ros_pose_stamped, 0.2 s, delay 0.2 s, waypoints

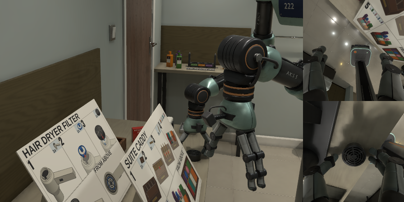R 279 -305 25, 0 0 -100, -97 22 0, 75, tips 0 -47 145, 12 45 146, -12 45 146. L 517 170 252, 0 0 -100, 0 -100 0, 126, tips 0 75 145, 12 -74 147, -12 -74 147. Base. Camera 958 651 581, -44 -85 -29, -89 45 2
right_pose: {position: {x: 0.2791, y: -0.3052, z: 0.0250}, orientation: {x: 0.623, y: -0.783, z: 0.001, w: 0.002}}
right_gripper: {position: 0.0749}
right_thumb: {thumb_x: 0.0000, thumb_y: -0.0467, thumb_z: 0.1455}
right_index: {index_x: 0.0115, index_y: 0.0452, index_z: 0.1464}
right_middle: {middle_x: -0.0115, middle_y: 0.0453, middle_z: 0.1463}
left_pose: {position: {x: 0.5170, y: 0.1698, z: 0.2518}, orientation: {x: -1.000, y: 0.000, z: 0.001, w: 0.000}}
left_gripper: {position: 0.1261}
left_thumb: {thumb_x: 0.0000, thumb_y: 0.0751, thumb_z: 0.1455}
left_index: {index_x: 0.0115, index_y: -0.0741, index_z: 0.1465}
left_middle: {middle_x: -0.0115, middle_y: -0.0741, middle_z: 0.1465}
base: {forward: 0.0000, left: 0.0000, turn_left: 0.000}

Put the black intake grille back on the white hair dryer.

right_pose: {position: {x: 0.2789, y: -0.3056, z: 0.0201}, orientation: {x: 0.622, y: -0.783, z: 0.001, w: 0.002}}
right_gripper: {position: 0.0703}
right_thumb: {thumb_x: 0.0000, thumb_y: -0.0427, thumb_z: 0.1455}
right_index: {index_x: 0.0115, index_y: 0.0412, index_z: 0.1464}
right_middle: {middle_x: -0.0115, middle_y: 0.0403, middle_z: 0.1463}
left_pose: {position: {x: 0.5167, y: 0.1698, z: 0.2519}, orientation: {x: -1.000, y: 0.000, z: 0.001, w: 0.000}}
base: {forward: -0.0001, left: 0.0005, turn_left: 0.000}
